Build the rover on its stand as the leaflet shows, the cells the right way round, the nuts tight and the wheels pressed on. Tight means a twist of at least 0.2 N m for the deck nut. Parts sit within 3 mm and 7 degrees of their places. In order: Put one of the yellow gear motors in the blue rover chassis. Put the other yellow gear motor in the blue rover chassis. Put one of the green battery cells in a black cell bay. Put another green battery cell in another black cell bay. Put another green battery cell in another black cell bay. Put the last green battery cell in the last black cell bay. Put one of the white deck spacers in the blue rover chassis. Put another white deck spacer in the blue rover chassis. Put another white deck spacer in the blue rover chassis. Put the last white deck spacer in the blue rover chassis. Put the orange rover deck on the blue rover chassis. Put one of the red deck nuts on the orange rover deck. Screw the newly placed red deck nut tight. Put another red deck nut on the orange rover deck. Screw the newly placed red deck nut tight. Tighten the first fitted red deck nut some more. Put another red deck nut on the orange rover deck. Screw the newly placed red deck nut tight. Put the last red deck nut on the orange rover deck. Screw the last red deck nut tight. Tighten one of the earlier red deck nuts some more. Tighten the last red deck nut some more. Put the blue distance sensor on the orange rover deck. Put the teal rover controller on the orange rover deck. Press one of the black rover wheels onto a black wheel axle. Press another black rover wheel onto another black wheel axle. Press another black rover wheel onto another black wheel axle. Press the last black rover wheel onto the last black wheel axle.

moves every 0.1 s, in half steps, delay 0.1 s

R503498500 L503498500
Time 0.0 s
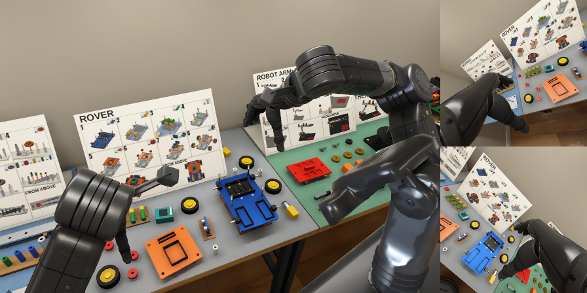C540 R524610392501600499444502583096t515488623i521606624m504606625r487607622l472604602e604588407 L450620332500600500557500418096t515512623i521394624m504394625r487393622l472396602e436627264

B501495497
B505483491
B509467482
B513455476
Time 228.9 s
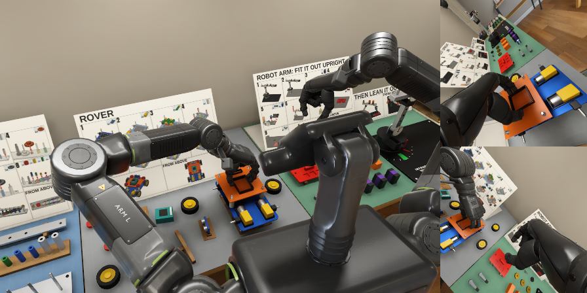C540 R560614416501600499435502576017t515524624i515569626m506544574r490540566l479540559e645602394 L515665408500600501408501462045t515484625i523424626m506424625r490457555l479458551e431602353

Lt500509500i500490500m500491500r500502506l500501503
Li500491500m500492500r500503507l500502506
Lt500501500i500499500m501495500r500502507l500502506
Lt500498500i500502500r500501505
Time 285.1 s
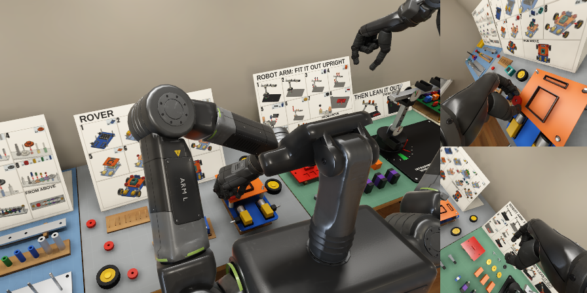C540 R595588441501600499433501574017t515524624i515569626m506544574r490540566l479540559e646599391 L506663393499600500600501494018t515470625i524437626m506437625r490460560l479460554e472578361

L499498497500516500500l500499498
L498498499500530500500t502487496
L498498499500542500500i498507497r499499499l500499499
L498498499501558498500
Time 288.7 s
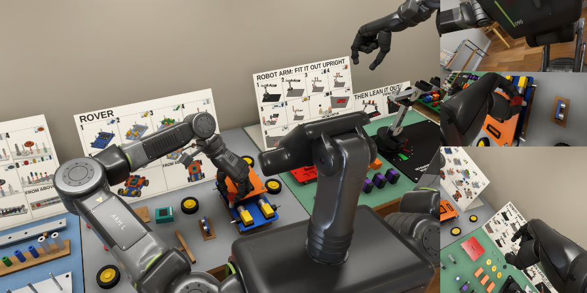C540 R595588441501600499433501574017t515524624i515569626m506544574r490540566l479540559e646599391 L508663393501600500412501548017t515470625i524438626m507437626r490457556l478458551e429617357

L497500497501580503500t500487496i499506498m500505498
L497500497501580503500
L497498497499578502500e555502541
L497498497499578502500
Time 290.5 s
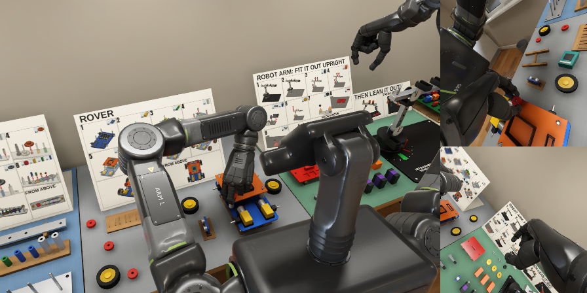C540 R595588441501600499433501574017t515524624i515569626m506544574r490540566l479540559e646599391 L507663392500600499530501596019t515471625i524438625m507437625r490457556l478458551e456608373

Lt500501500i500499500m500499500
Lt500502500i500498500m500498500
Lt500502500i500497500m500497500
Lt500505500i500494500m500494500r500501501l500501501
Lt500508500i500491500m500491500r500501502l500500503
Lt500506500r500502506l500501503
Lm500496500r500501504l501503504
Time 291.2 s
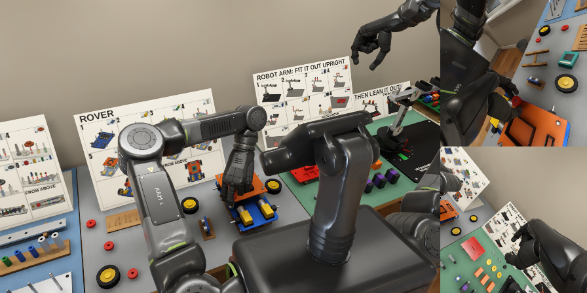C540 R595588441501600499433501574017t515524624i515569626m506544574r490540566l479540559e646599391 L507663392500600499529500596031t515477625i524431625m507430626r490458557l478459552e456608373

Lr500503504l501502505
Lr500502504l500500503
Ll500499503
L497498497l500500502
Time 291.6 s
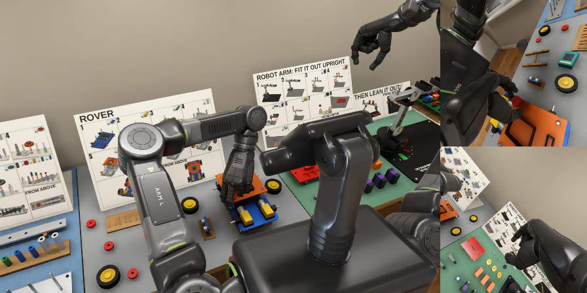C540 R595588441501600499433501574017t515524624i515569626m506544574r490540566l479540559e646599391 L507663392500600499530500596039t514480625i524427625m507426626r490461563l478461557e456608373

Lr500499501
L497500497500494500500r500499501
L499500497500484500500r500499501
L499498497500468500500
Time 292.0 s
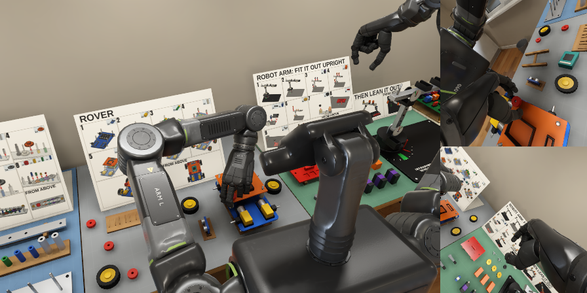C540 R595588441501600499433501574017t515524624i515569626m506544574r490540566l479540559e646599391 L507664392500600499529500596039t514480625i524427625m507426626r490460565l478461559e455608373

L501494498502454501500r500500501
L501492498502438501500e472492483
L501490496500424500500
L500488496501410498500e447490465
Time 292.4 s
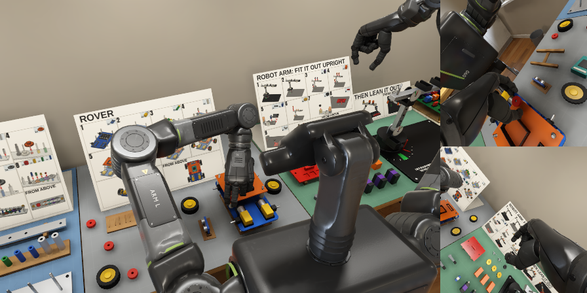C540 R595588441501600499433501574017t515524624i515569626m506544574r490540566l479540559e646599391 L507663392499600500500500600039t514480625i524427625m507426626r490460566l478461559e451608371

L500488496501400498500
L499488497501398498500e434484444
L499490497501396498500e431498441
L499492497501396498500
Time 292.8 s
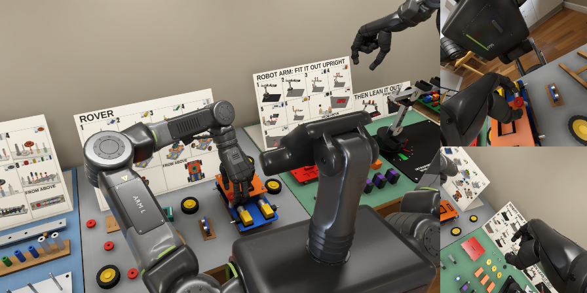C540 R595588441501600499433501574017t515524624i515569626m506544574r490540566l479540559e646599391 L508661392500600500440500580039t514480625i524427625m507426626r490460566l478461559e440606363

L499498497501396498500
L498496499501396498500e453472428
L498498499502396501500
L501498498502394501500e483436427
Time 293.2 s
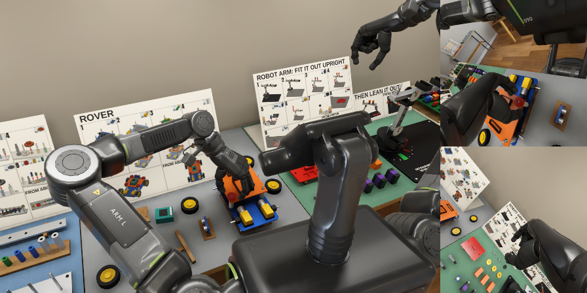C540 R595588441501600499433501574017t515524624i515569626m506544574r490540566l479540559e646599391 L508661393500600500402500522039t514480625i524427625m507426626r490460566l478461559e428604350

L501500498503396499500e507414432
L501498498503400499500
L501496498503408499500e584358444
L501498496500426500500
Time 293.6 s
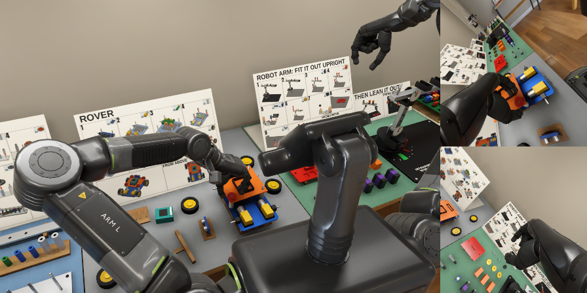C540 R595587441501600499433501574017t515524624i515569626m506544574r490540566l479540559e646599391 L508661394500600500412500453039t514480625i524427625m507426626r490460566l478461559e429588337

L499498497500446500500
L499498497500462500500
L496498499502466501500e593438480
L497498497500466500500e572456485
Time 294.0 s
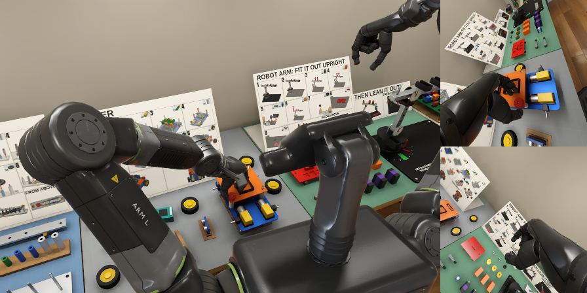C540 R595588441501600499433501574017t515524624i515569626m506544574r490540566l479540559e646599391 L508661394500600500437500422039t514480625i524427625m507426626r490460566l478461559e448566330

L497498497500468500500e553472490
L497500497500464500500e536484497
L498498499500452500500e506500507
L500498500500442500500e479516520
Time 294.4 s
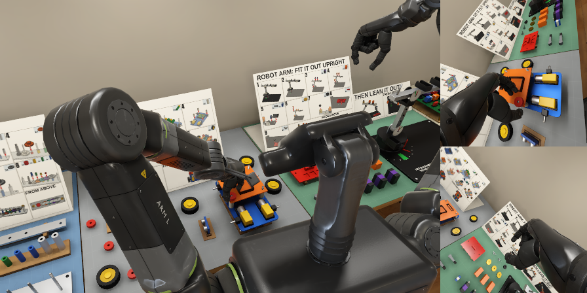C540 R595588441501600499433501574017t515524624i515569626m506544574r490540566l479540559e646599391 L507661393500600500456500410039t514480625i524427625m507426626r490460566l478461559e460559327

L500496500503434499500e474524533
L498498499503420499500e487528551
L498498499500406500500e502534572
L498502499500396500500e512544590
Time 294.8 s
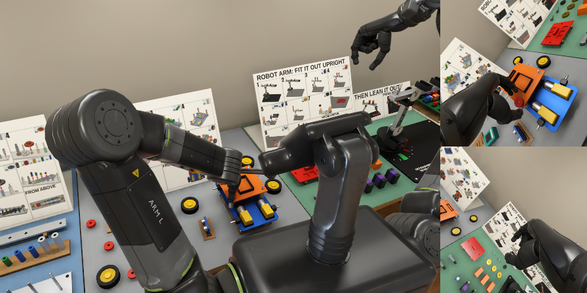C540 R595588441501600499433501574017t515524624i515569626m506544574r490540566l479540559e646599391 L507661394500600501499501400039t514480625i524427625m507426626r490460566l478461559e456563333

L499504497500394500500e525548596
L499506497500394500500e530558600
L497508497500396500500e542550585
L498512495498404499500
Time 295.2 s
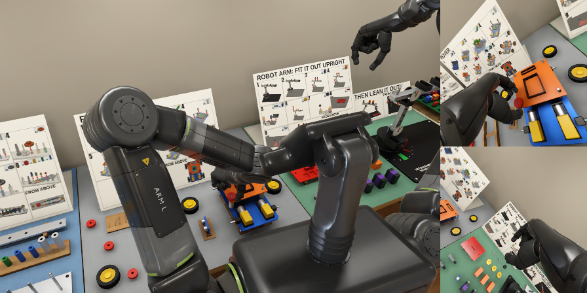C540 R595588441501600499433501574017t515524624i515569626m506544574r490540566l479540559e646599391 L507661394500600501556501417039t514480625i524427625m507426626r490460566l478461559e459572350

L500510496497412501500
L500506496499426502500
L499504497500442500500
L497502497500460500500
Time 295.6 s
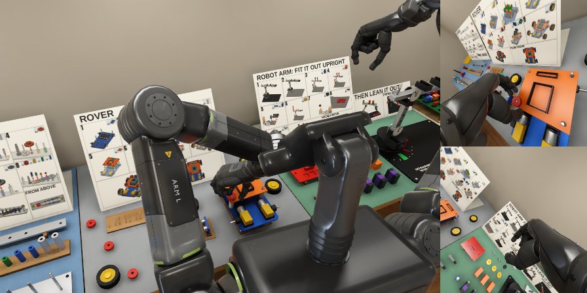C540 R595588441501600499433501574017t515524624i515569626m506544574r490540566l479540559e646599391 L506663393499600500594501467039t514480625i524427625m507426626r490460566l478461559e469577360

L499500497500472500500
L499498497500486500500
hold
hold
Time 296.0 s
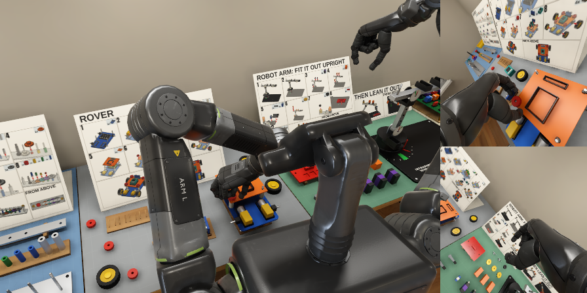C540 R595588441501600499433501574017t515524624i515569626m506544574r490540566l479540559e646599391 L506664393499600500600501494039t514480625i524427625m507426626r490460566l478461559e472578362

Lt501493500i500505500m500506500
hold
Li500505500m500506500
Lt500494500i500505500m500506500
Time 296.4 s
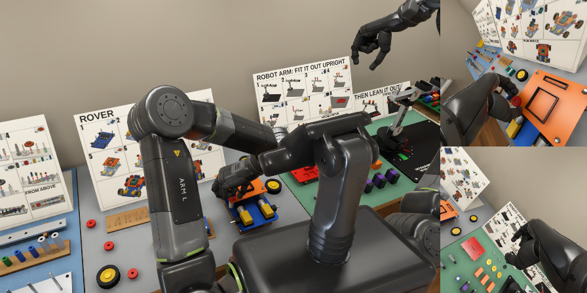C540 R595588441501600499433501574017t515524624i515569626m506544574r490540566l479540559e646599391 L506664393499600500600501494028t515475625i524431625m507431626r490460566l478461559e472578362

Lt500495500i500505500m500506500
Lt500495500i500505500m500506500
Lt500500499i500505500
Li500505500m499501499
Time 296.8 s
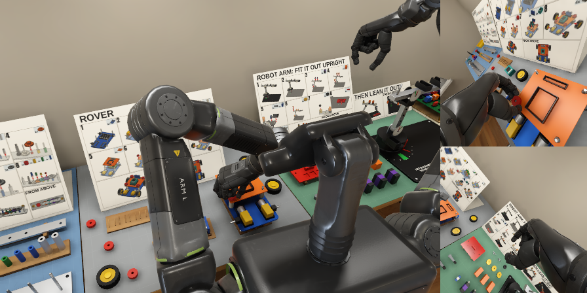C540 R595588441501600499433501574017t515524624i515569626m506544574r490540566l479540559e646599391 L506664393499600500600501494020t515472625i524437625m507436626r490460566l478461559e472578362

Li499506500
Lt500492498i499501499m500504498
Lt500487498i499502499m500506499r500500497l501500498
Lt500491499i499500499m500504499
Lt500491499i499503499m500505499r500500497l501500497
Lt500491498m500506498r500500497
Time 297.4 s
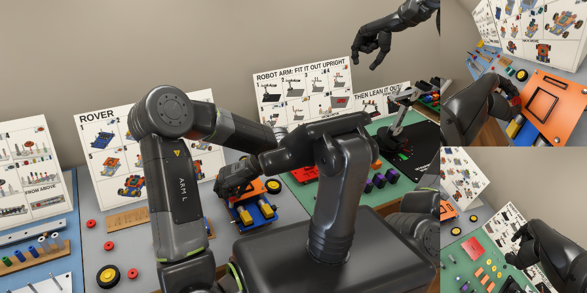C540 R595588441501600499433501574017t515524624i515569626m506544574r490540566l479540559e646599391 L506664393499600500600501494018t515471625i524438626m506437626r490460564l479461558e472578362

L497498497500504500500i499505499r500500497l501500498
L499500497500510500500r500500497l500500498
L499500497500522500500r500500497l500500498
L499498497500534500500
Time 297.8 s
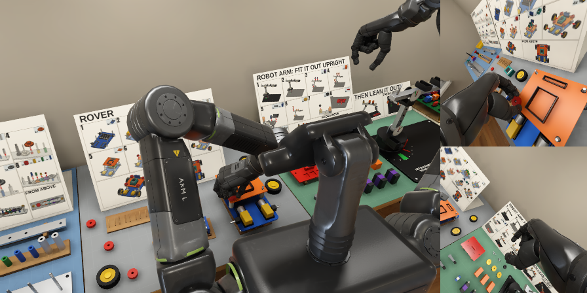C540 R595588441501600499433501574017t515524624i515569626m506544574r490540566l479540559e646599391 L506664393499600500600501491018t516471625i523438626m507437626r490460561l479461555e471578362

L497498497500550500500t499489497i500504498r500499498l500499498
L497500497500564500500t499490497r500499498e467492481
L499500497500574500500l500499498
L499498497500578500500t499489497r500499499
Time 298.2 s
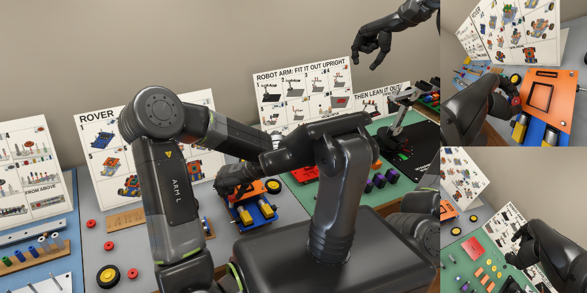C540 R595588441501600499433501574017t515524624i515569626m506544574r490540566l479540559e646599391 L506664393499600500592501461018t516471625i524439625m507438626r490460558l479460553e467577359

L499498497501578498500t499487497i499504499m499506498r500499499l500499499
L499498497501578498500t499486496m499507497l500499499e434508470
L501498498500578500500r499499499
L500498500500578500500t498487496r499499499l500499499
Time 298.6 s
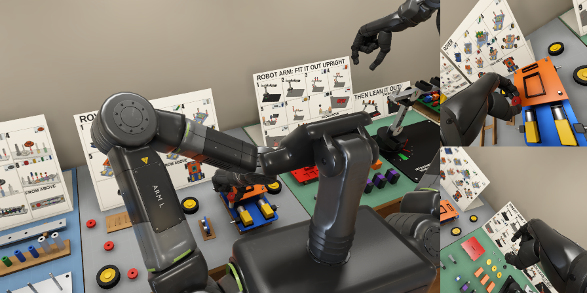C540 R595588441501600499433501574017t515524624i515569626m506544574r490540566l479540559e646599391 L507664394500600500560500420017t516471625i524439625m506438626r490459557l478459552e455578354

L498498499500578500500
L498498499501578498500t498489497m500506498r500499499e422534459
L499498497503578499500t498487497
L499498497501578498500
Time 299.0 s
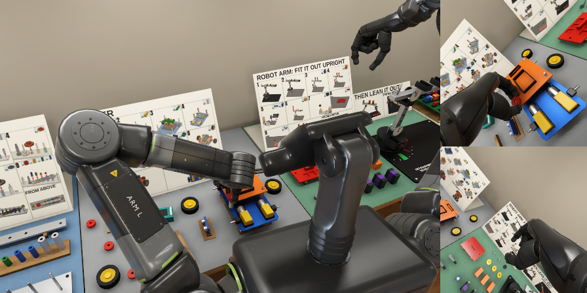C540 R595588441501600499433501574017t515524624i515569626m506544574r490540566l479540559e646599391 L507664394499600500511500401017t516471625i524439625m506438626r490458556l478458551e440583348

L498498499500578500500
L498496499500578500500i499504499m500507497e450536463
L498498499501578498500
L496498499501578498500
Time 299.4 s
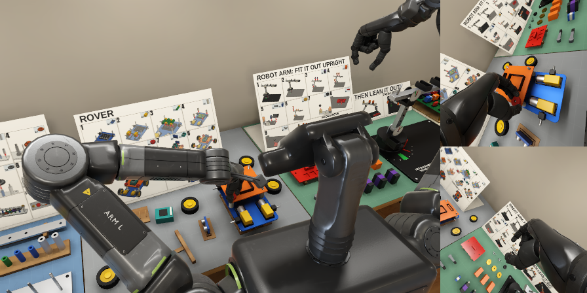C540 R595588441501600499433501574017t515524624i515569626m506544574r490540566l479540559e646599391 L508664393499600500459500409017t515470625i524439625m506437626r490457556l478458551e429591340

L496498499501562498500
L498498499501534498500
hold
hold
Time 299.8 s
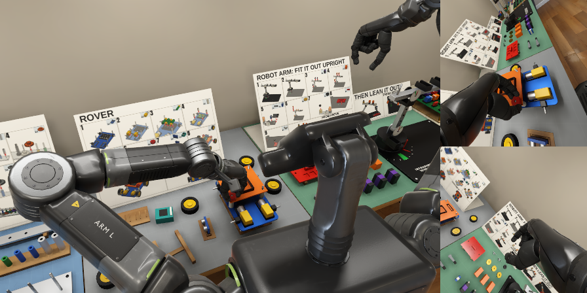C540 R595588441501600499433501574017t515524624i515569626m506544574r490540566l479540559e646599391 L508664393500600501426501433017t515470625i524439625m506437626r490457556l478458551e423598338

Lt497489497i500503499m501506498
L498498499500502500500
L498498499500524500500i499504499
L499498497500552500500t498487496m499507497
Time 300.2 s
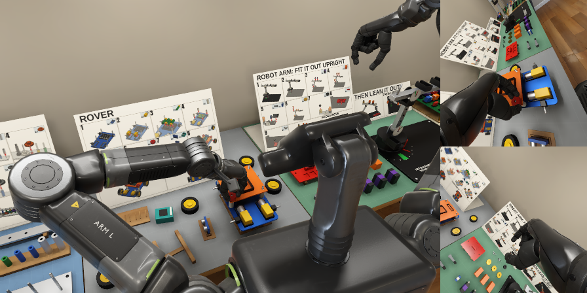C540 R595588441501600499433501574017t515524624i515569626m506544574r490540566l479540559e646599391 L508664393500600501426501433017t515471625i524439625m507437626r490457556l478458551e423598338

L499498497498572499500e490556526
L498498499498578499500
L500498500500580500500
L501498498500580500500e517544550
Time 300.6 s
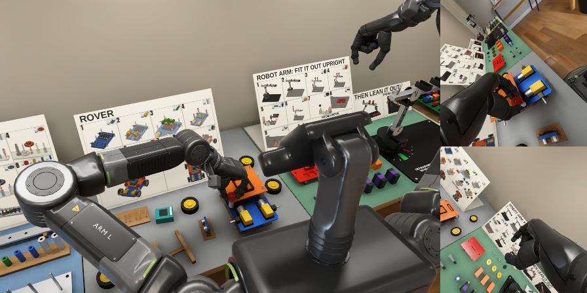C540 R595588441501600499433501574017t515524624i515569626m506544574r490540566l479540559e646599391 L508664393500600500405500468017t515470625i523439625m506437626r490457556l478458551e421607342

L501498498500580500500
L501498498500580500500
L501498498500580500500e539522556
L501496498500580500500
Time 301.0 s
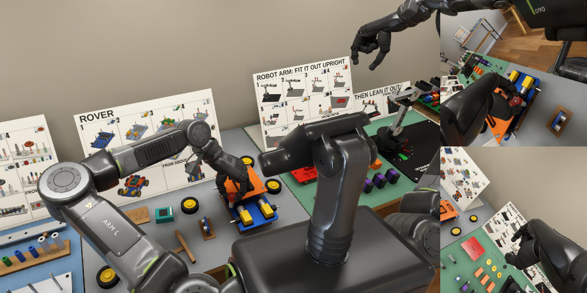C540 R595588441501600499433501574017t515524624i515569626m506544574r490540566l479540559e646599391 L508664392500600500402500520017t515470625i523439625m506437626r490457556l478458551e425615351

L501496498500580500500
L501498498499580502500e554510555
L501498498499580502500
L501498496499580502500e557500548
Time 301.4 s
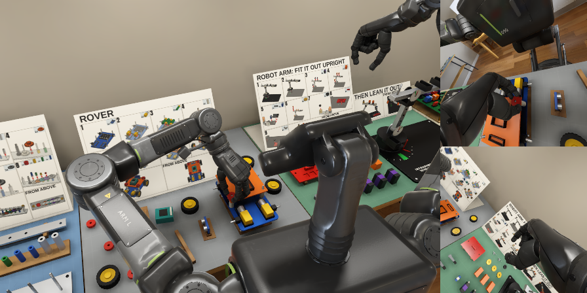C540 R595588441501600499433501574017t515524624i515569626m506544574r490540566l479540559e646599391 L507664392500600500426500567017t515470625i523439625m506437626r490457556l478458551e434618362

L501498496500580500500
L501496496500580500500e558498539
L501496498499580502500e557488535
L501496498499578502500e558462527
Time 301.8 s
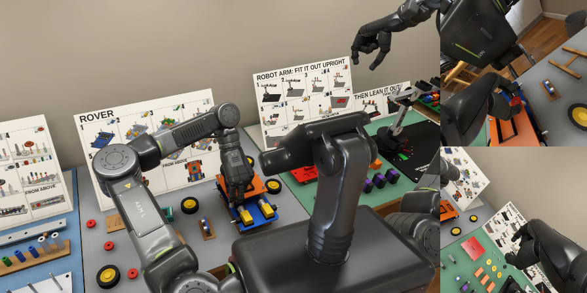C540 R595588441501600499433501574017t515524624i515569626m506544574r490540566l479540559e646599391 L507664392501600500470500595017t515470625i523439625m506437626r490457556l478458551e444619370

L501498498499570502500e551454518
L501496496500558500500e541454510
L500498496500544500500e530466505
L500498496500530500500
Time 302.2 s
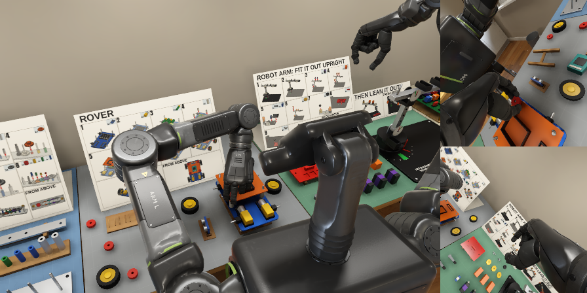C540 R595588441501600499433501574017t515524624i515569626m506544574r490540566l479540559e646599391 L507664392500600500516500599017t515470625i523439625m506437626r490457556l478458551e453611373

L501496496499516502500e515484501
L500498496
hold
hold
